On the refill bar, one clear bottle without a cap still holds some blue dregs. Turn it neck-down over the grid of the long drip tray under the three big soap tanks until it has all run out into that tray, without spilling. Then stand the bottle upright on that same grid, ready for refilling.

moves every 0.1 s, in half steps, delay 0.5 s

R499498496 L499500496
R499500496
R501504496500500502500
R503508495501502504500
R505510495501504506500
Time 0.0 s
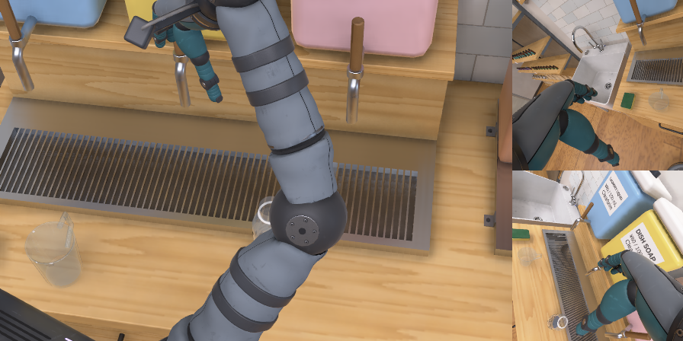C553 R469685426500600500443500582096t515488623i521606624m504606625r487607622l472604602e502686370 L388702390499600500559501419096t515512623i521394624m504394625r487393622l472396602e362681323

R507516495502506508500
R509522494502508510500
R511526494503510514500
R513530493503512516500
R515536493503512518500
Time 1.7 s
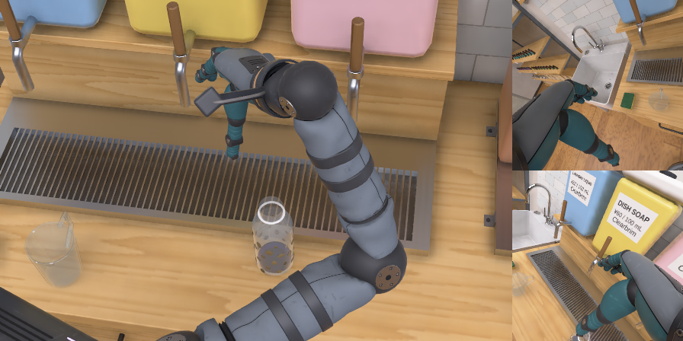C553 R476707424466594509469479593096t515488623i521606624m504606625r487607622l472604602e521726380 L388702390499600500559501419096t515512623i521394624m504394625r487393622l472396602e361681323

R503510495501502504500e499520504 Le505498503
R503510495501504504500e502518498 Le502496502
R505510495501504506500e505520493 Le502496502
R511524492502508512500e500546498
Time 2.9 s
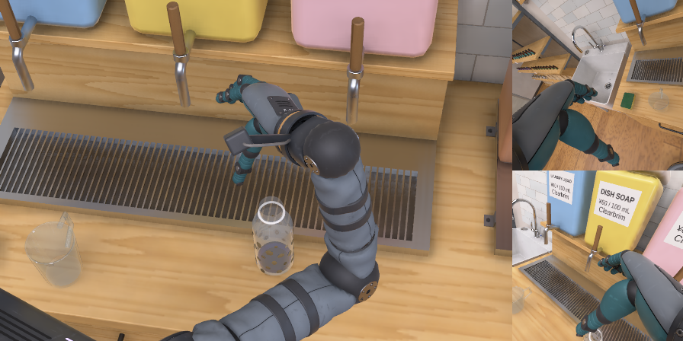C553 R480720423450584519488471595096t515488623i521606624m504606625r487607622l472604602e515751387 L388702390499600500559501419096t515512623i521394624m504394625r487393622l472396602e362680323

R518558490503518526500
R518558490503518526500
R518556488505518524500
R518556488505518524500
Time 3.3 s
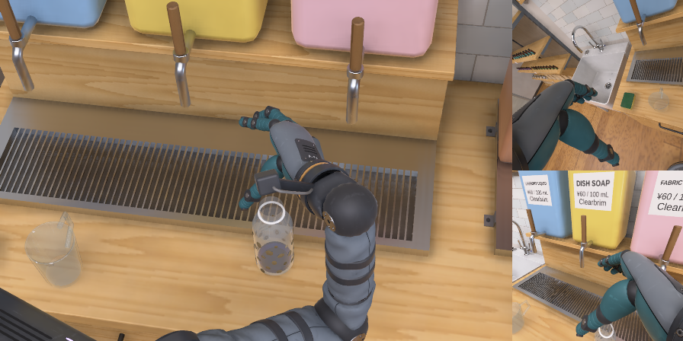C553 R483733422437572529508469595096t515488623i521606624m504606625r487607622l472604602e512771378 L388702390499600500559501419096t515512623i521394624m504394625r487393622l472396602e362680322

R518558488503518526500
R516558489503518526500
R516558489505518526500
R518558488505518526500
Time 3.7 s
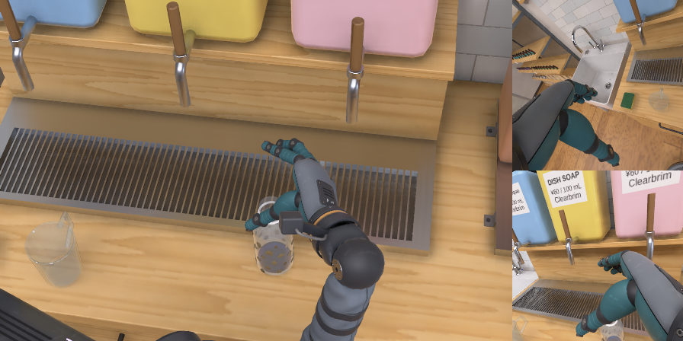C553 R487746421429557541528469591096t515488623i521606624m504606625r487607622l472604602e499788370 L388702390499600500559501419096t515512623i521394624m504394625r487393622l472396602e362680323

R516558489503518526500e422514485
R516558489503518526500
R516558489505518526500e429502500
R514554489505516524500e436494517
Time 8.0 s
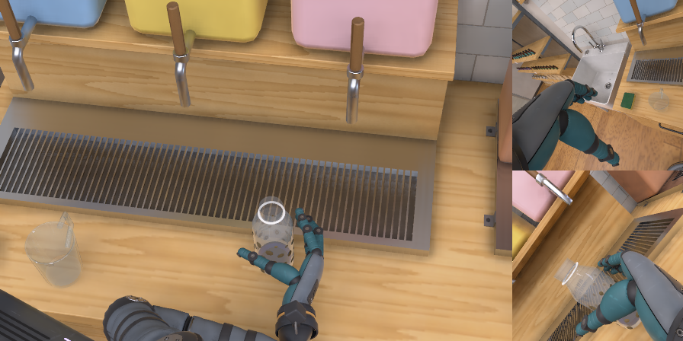C553 R488792432440501580580501560096t515488623i521606624m504606625r487607622l472604602e436782388 L388702390499600500559501419096t515512623i521394624m504394625r487393622l472396602e362680323

Ri500495501m500495500r500495500l500497502e500492508
Rt500506500i500494500m500495500r500495500l500496502
Rt500506500m500495500r500495500
Rt500506500i500496500m500495500r500495500l500497501
Rt500506500i500495500m500495500r500495500
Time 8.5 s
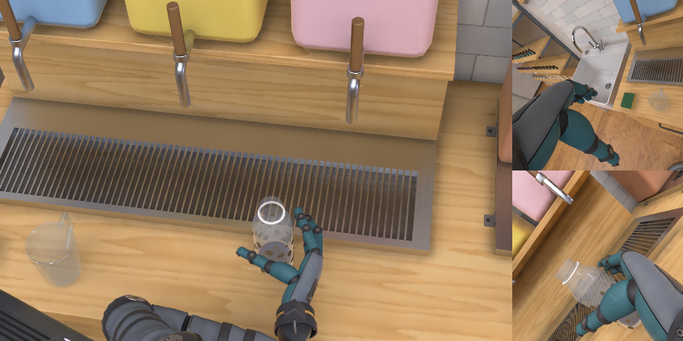C553 R488792432440500580580501560096t515491624i521602625m504604625r488604622l472603603e436781390 L388702390499600500559501419096t515512623i521394624m504394625r487393622l472396602e362680323

Rt500506500i500495500m500495500r500495500
Rt500506500i500496500m500495500r500495500l500496502
Rt500506500i500495500m500495500r500495500l501491504
Rt500506500i500495500m500495500r500495500l501486503
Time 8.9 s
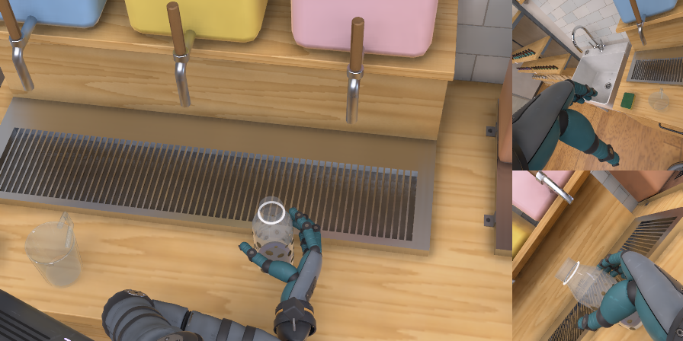C553 R487792433440501580580501560085t515497624i521596625m504598625r488598622l472599605e436781390 L388702390499600500559501419096t515512623i521394624m504394625r487393622l472396602e362680323

Rt500505500i500495500m500495500r500495500l501490502
Rt500505500i500495500m500495500r500495500
Rt499500500i500495500m500495500r500495500l500503500
Ri500501500m500495500r500495500
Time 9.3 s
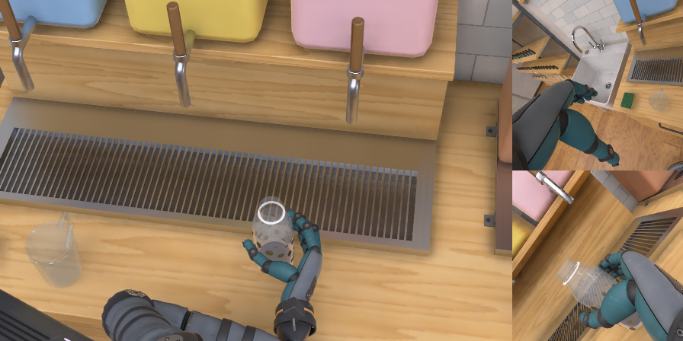C553 R487792433440501580580501560072t515504624i521590625m504592625r488592622l472597606e436781390 L388702390499600500559501419096t515512623i521394624m504394625r487393622l472396602e362680323

Rt500504500i500499500m499500500r499500500l500501500
Rt501513500i500497500m500500499r499500500l500501500
Rt501520499i500492500m500498500r500499500l499500500
Rt501519498i500491499m500496499
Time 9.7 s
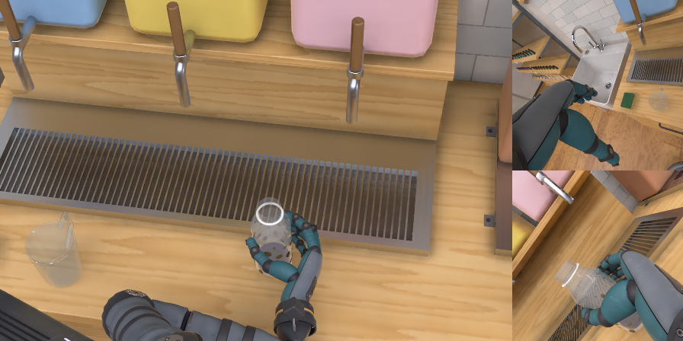C553 R487792433440501580580501560062t515509624i521585625m504586625r488586622l473584609e436781390 L388702390499600500559501419096t515512623i521394624m504394625r487393622l472396602e362680323

Ri500489499m500494499
Rt500516498
R500496498r501497500l501500500
R500492498t499517498
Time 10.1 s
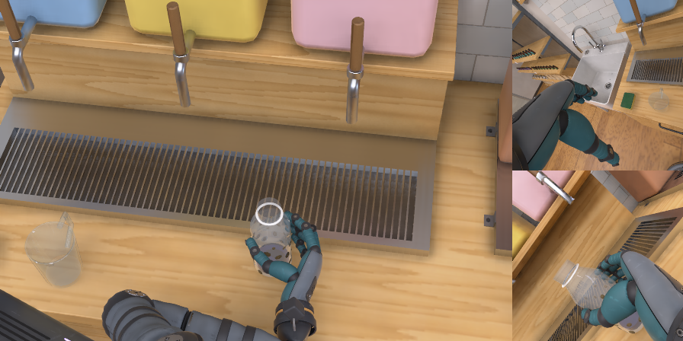C553 R487792433440501580580501560061t515509624i521585625m504585625r487584622l473587609e436781390 L388702390499600500559501419096t515512623i521394624m504394625r487393622l472396602e362680323

R500486498
R499480496502502500500
R499474496
R500470500500502500500
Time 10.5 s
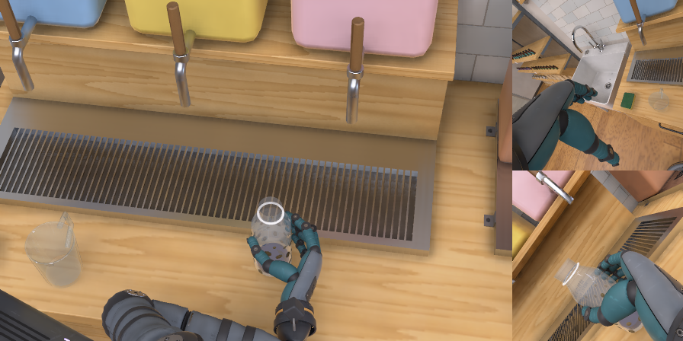C553 R487792433440501580580501560058t516512625i521584625m504585625r487584622l472587609e436781390 L388702390499600500559501419096t515512623i521394624m504394625r487393622l472396602e362680323

R501470504500504500500
R501474506
R500478510502504500500
R501482516
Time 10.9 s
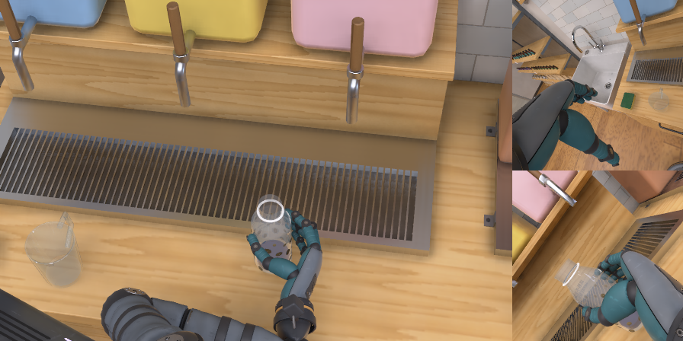C553 R487789433440500580580501560058t515512624i521584625m504584625r488584622l473587609e436780390 L388702390499600500559501419096t515512623i521394624m504394625r487393622l472396602e362680323

R502486522500504500500e494480513
R503488526e495478515
R504490532500504500500
R505492538500504500500
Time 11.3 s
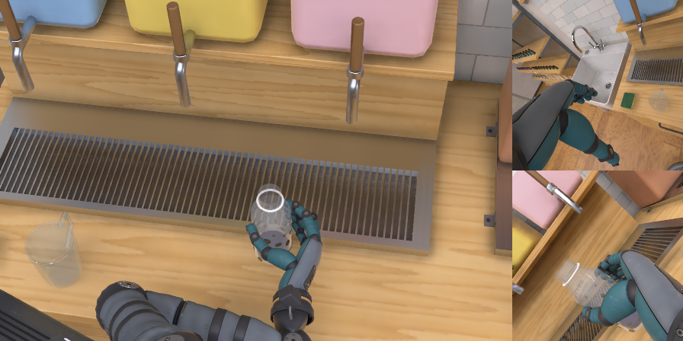C553 R488783435442500582582501558058t515512624i521584625m504584625r488584622l473587609e434777392 L388702390499600500559501419096t515512623i521394624m504394625r487393622l472396602e362680323

R506496542500504500500
R506498544500504500500
R507498548500504500500
R508500551500504500500
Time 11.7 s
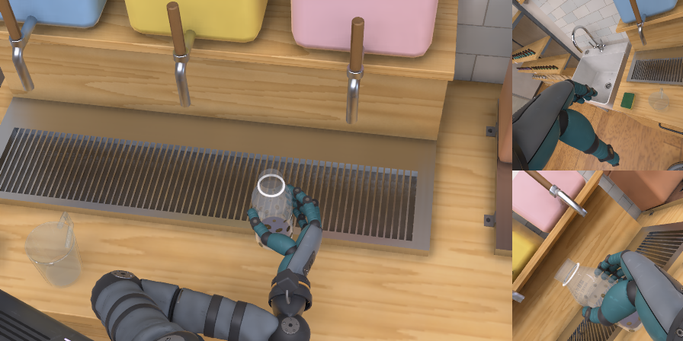C553 R488780440444500583583501556058t515512624i521584625m504584625r488584622l473587609e433773395 L388702390499600500559501419096t515512623i521394624m504394625r487393622l472396602e362680323

R507502548500504500500
R506500542500504500500e505482513
R505500534500504500500
R503500526
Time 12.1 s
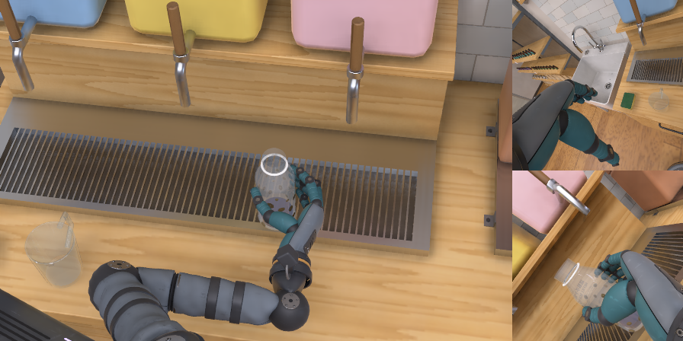C553 R490780449446500584584501554058t515512624i521584625m504584625r488584622l473587609e433770397 L388702390499600500559501419096t515512623i521394624m504394625r487393622l472396602e362680323

R503500514
R501498506
R500498502500502500500
Rt501517498i499490500m501495500r500497500
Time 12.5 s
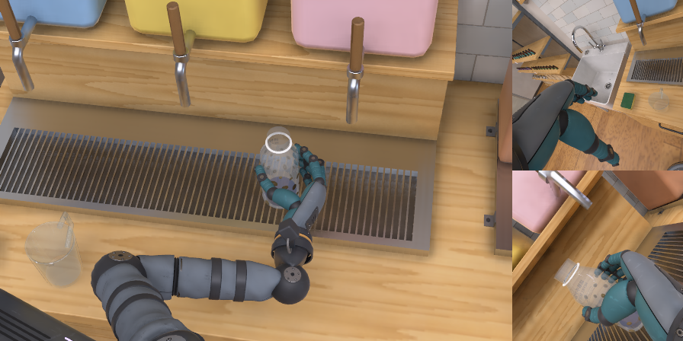C553 R491780461449500586586501551058t515512624i521584625m504584625r488584622l473587609e434767399 L388702390499600500559501419096t515512623i521394624m504394625r487393622l472396602e362680322

hold
hold
R501498496499500496500
R501498496498500492500
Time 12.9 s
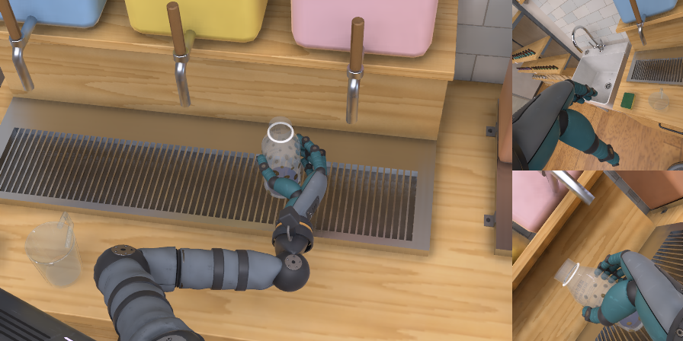C553 R492781465449500586586501551058t515512624i521584625m504584625r488584622l473587609e435766400 L388702390499600500559501419096t515512623i521394624m504394625r487393622l472396602e362680322

R503498495499500484500
R503496495498500478500
R503496495497500474500
R503496495496500470500
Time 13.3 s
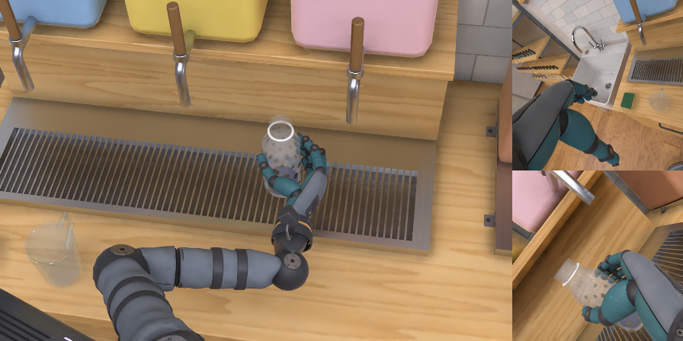C553 R492781466450500587587501550058t515512624i521584626m504585625r488584622l473587609e435766400 L388702390499600500559501419096t515512623i521394624m504394625r487393622l472396602e362680322

R504496497498500468500
R504496497497500466500
R503496495495500464500e503512493
R503498495495500464500
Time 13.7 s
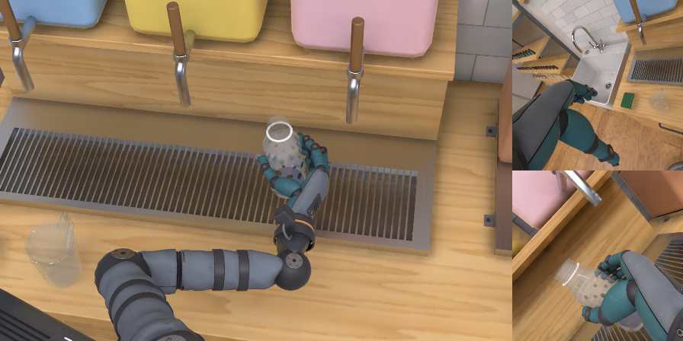C553 R493781465450507587586492550058t515512624i521584626m504585625r488584622l473587609e435768399 L388702390499600500559501419096t515512623i521394624m504394625r487393622l472396602e362680322

R503498495497500464500
R503500495497500464500
R503502495495500464500
R501504496495500464500
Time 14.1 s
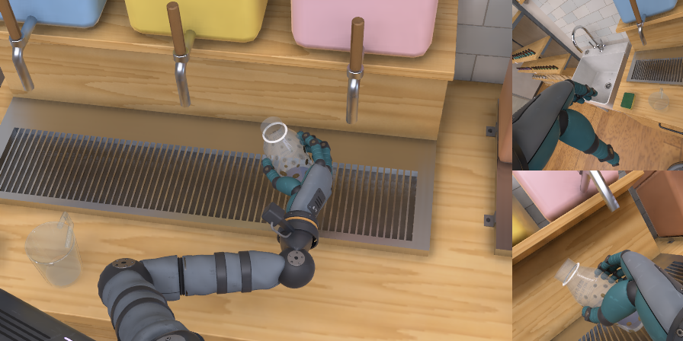C553 R494781465454521586582473551058t515512624i521584626m504584625r488584622l473587609e436772397 L388702390499600500559501419096t515512623i521394624m504394625r487393622l472396602e362680322

R501506496497500464500e502512489
R502506498497500466500
R502508498495500466500
R499508496495500464500
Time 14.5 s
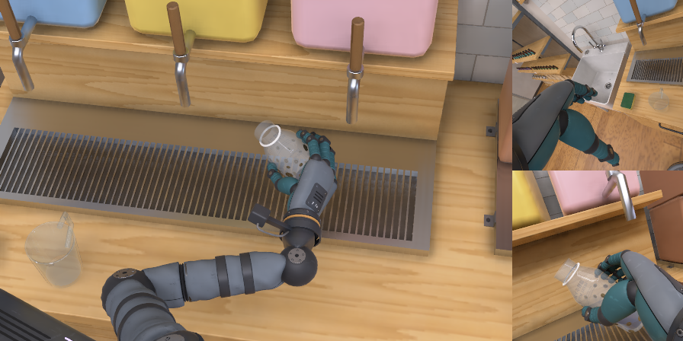C553 R496782465462536585571453552058t515512624i521584626m504584625r488584622l473587609e437775395 L388702390499600500559501419096t515512623i521394624m504394625r487393622l472396602e362680322

R501506496497500466500
R501506496498500468500
R501508496496500468500
R500508498496500468500e497502496
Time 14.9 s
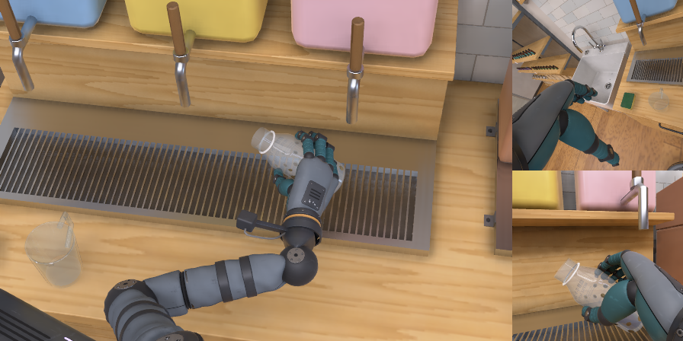C553 R497785465475549583554436554058t516512625i521584626m504584625r488584622l473587609e437780391 L388702390499600500559501419096t515512623i521394624m504394625r487393622l472396602e362680322

R500508498497500472500e491490508
R499506496497500474500e492486510
R499504496497500472500e492486510
R499502496497500472500e492486510
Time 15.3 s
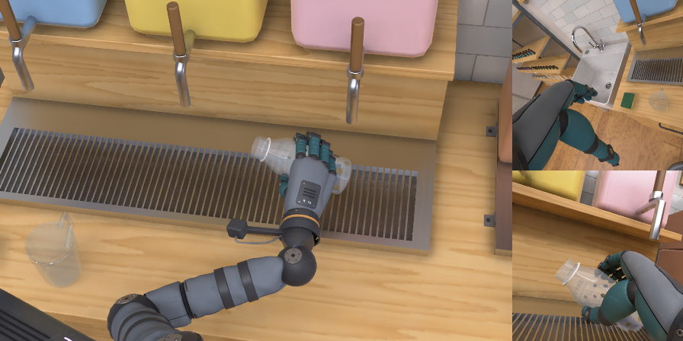C553 R498787464489557582536426556058t516512625i521584626m504584625r488584622l473587609e438784387 L388702390499600500559501419096t515512623i521394624m504394625r487393622l472396602e362680322

R497500496497500476500e492484510
R497498496498500478500t499517498e490482510
R496496499498500478500e490482512
R496494499497500476500t500518498i500490499m500494499e490480512
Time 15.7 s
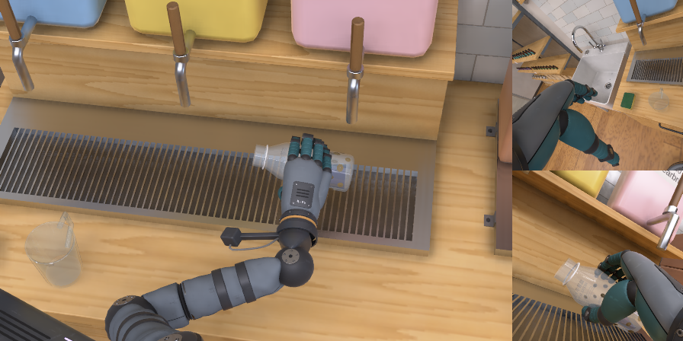C553 R499789464502560580519421559058t516512625i521584626m504584625r488584622l473587609e436782389 L388702390499600500559501419096t515512623i521394624m504394625r487393622l472396602e362680322

R493492497497500476500e488480511
R493492497498500478500e488478511
R493492497498500480500e489484506
R493492497497500482500e490488502
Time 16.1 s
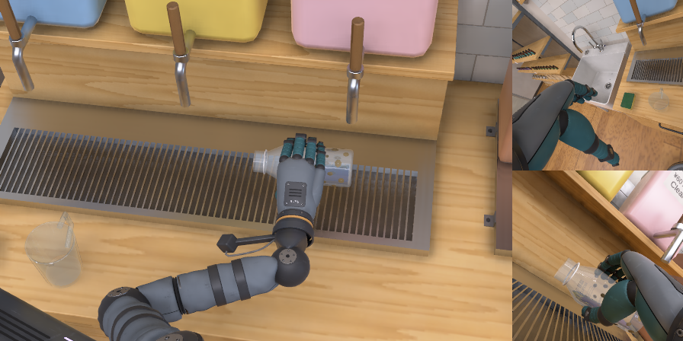C553 R500790464512560579506420560058t516512625i521584626m504584625r488584622l473587609e435779390 L388702390499600500559501419096t515512623i521394624m504394625r487393622l472396602e362680322

R493492497497500482500e492490502
R494492499499500482500e492490502
R494492499499500482500e492490502
R493492497499500484500e492490502
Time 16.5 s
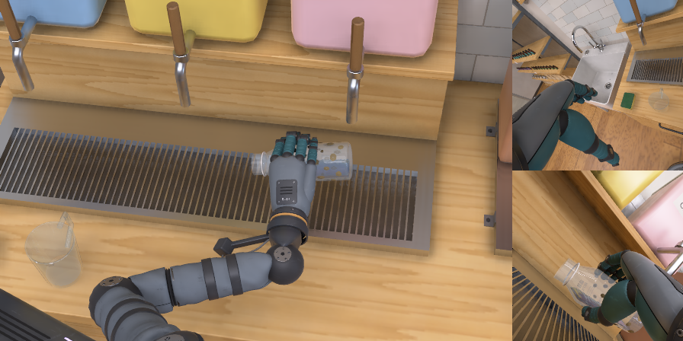C553 R499788464523559578492422562058t516512625i521584625m504584625r488584622l473587609e432775393 L388702390499600500559501419096t515512623i521394624m504394625r487393622l472396602e362680322

R493492497499500484500e492490502
R495494497499500486500e492490502
R498494498498500488500e495488505
R498496498498500492500
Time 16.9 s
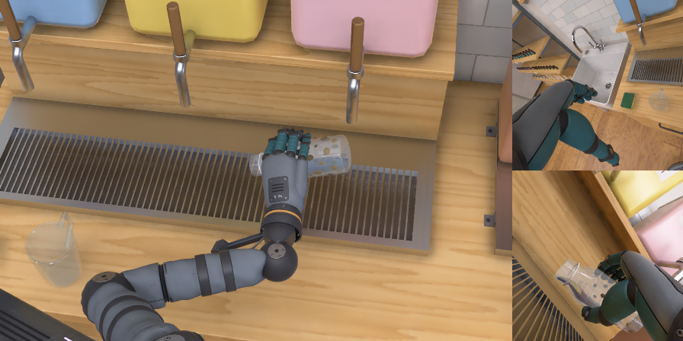C553 R498787464531557576481425563058t516511625i521584625m504584625r488584622l473587609e430772393 L388702390499600500559501419096t515512623i521394624m504394625r487393622l472396602e362680322

Re498492502
R499498496500500498500
hold
R499498496
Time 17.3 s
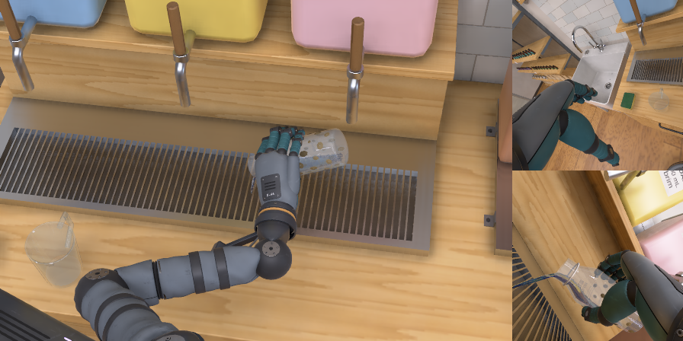C553 R498785465538553576472429564058t516512625i521584625m504584625r488584622l473587609e428770393 L388702390499600500559501419096t515512623i521394624m504394625r487393622l472396602e362680322

hold
hold
hold
hold
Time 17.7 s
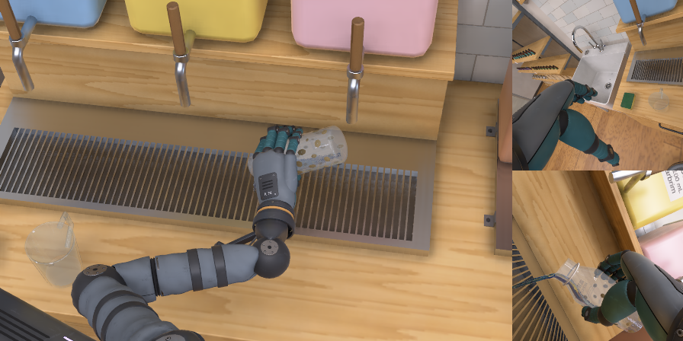C553 R497785465540552575469431565058t516512625i521584625m504584625r488584622l473587609e427769394 L388702390499600500559501419096t515512623i521394624m504394625r487393622l472396602e362680322

hold
hold
hold
hold
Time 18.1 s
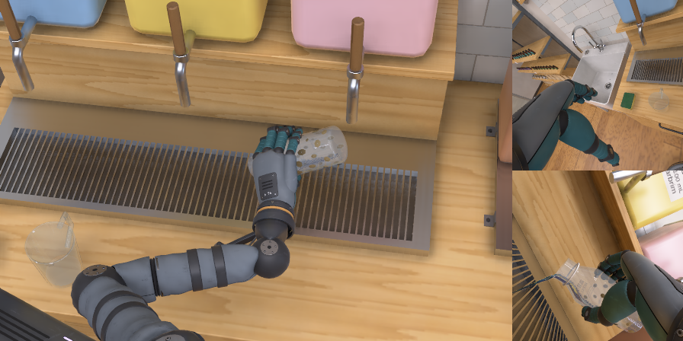C553 R497785465540553575469431565058t516512625i521584625m504584625r488584622l473587609e427769394 L388702390499600500559501419096t515512623i521394624m504394625r487393622l472396602e362680322

hold
hold
hold
hold
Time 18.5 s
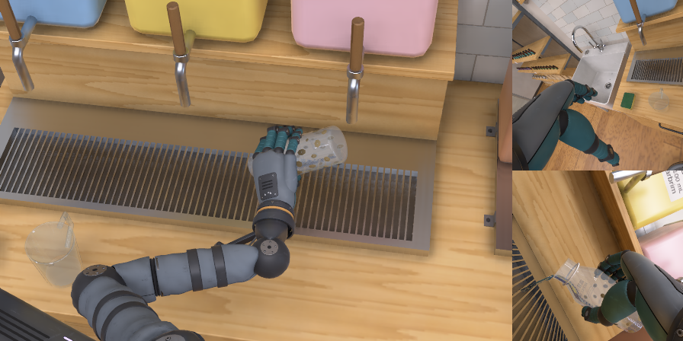C553 R497785465540553575469431565058t516512625i521584625m504584625r488584622l473587609e427769394 L388702390499600500559501419096t515512623i521394624m504394625r487393622l472396602e362680322

hold
hold
hold
hold
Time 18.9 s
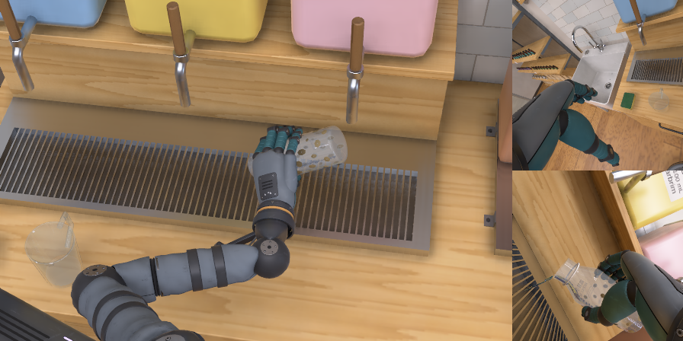C553 R497785465540553575469431565058t516512625i521584625m504584625r488584622l473587609e427769394 L388702390499600500559501419096t515512623i521394624m504394625r487393622l472396602e362680322

hold
hold
hold
hold
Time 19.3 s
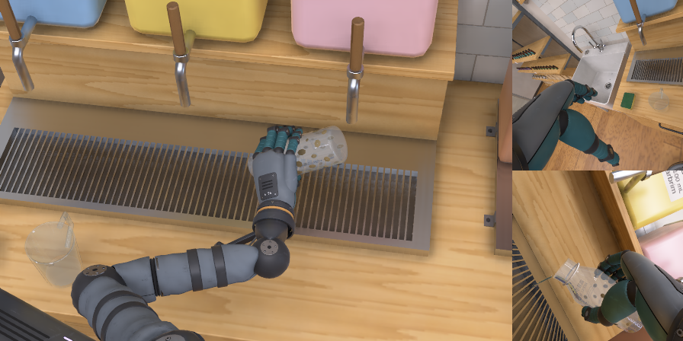C553 R497785465540553575469431565058t516512625i521584625m504584625r488584622l473587609e427769394 L388702390499600500559501419096t515512623i521394624m504394625r487393622l472396602e362680322

hold
hold
hold
hold
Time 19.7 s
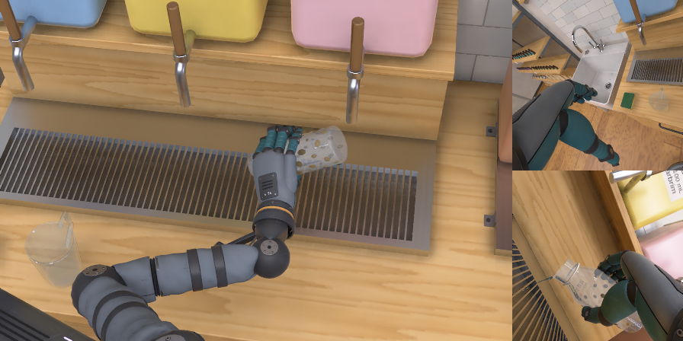C553 R497785465540553575469431565058t516512625i521584625m504584625r488584622l473587609e427769394 L388702390499600500559501419096t515512623i521394624m504394625r487393622l472396602e362680322

hold
hold
hold
hold
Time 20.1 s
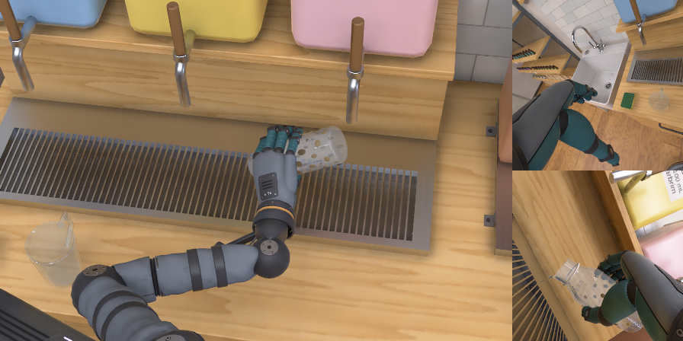C553 R497785465540553575469431565058t516512625i521584625m504584625r488584622l473587609e427769394 L388702390499600500559501419096t515512623i521394624m504394625r487393622l472396602e362680322

hold
hold
hold
hold
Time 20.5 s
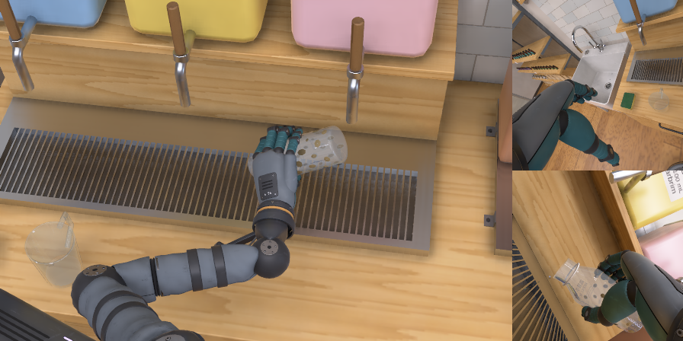C553 R497785465540553575469431565058t516512625i521584625m504584625r488584622l473587609e427769394 L388702390499600500559501419096t515512623i521394624m504394625r487393622l472396602e362680322

hold
hold
hold
hold
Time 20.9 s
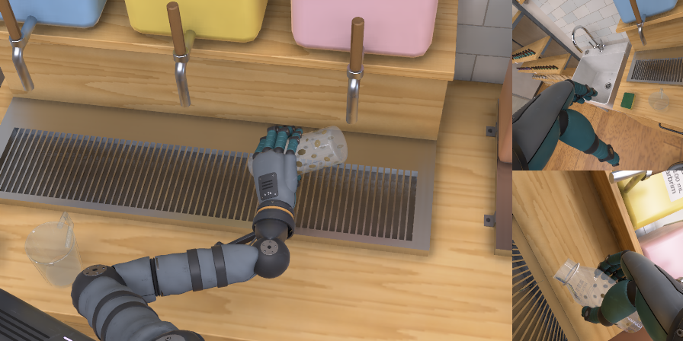C553 R497785465540553575469431565058t516512625i521584625m504584625r488584622l473587609e427769394 L388702390499600500559501419096t515512623i521394624m504394625r487393622l472396602e362680322

hold
hold
hold
hold
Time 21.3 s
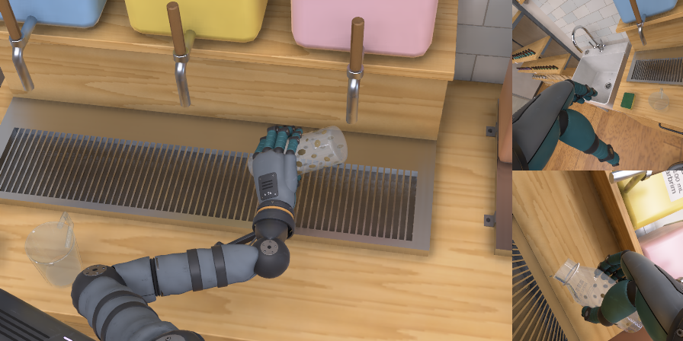C553 R497785465540553575469431565058t516512625i521584625m504584625r488584622l473587609e427769394 L388702390499600500559501419096t515512623i521394624m504394625r487393622l472396602e362680322

hold
hold
R497498496501500496500e498496502
R495496497500500492500e494490503
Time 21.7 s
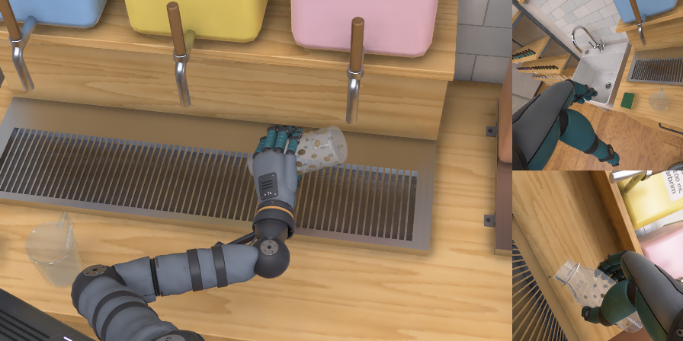C553 R497785465540553575469431565058t516512625i521584625m504584625r488584622l473587609e427769394 L388702390499600500559501419096t515512623i521394624m504394625r487393622l472396602e362680322

R495494497500500488500e494488503
R493492497499500482500e492488502
R492492500496500480500e490484502
R492490500496500478500e488480502
